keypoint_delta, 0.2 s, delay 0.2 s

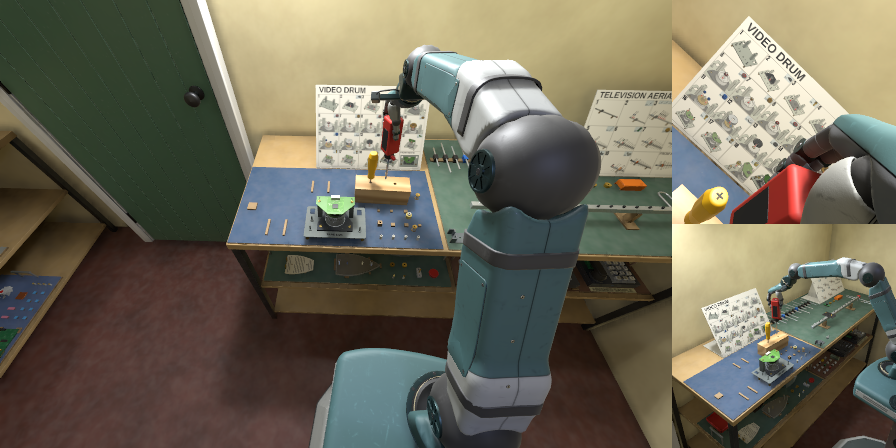R 148 436 659, -3 100 -1, 0 1 100, 35, tips 0 19 122, 22 65 125, 5 73 126. Base. Head 10 53. Camera 729, 0 80 60, 100 0 0

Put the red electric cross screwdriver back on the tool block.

R559521521488501517498500487t507526494i498485495m499488497 B500500500 E499500
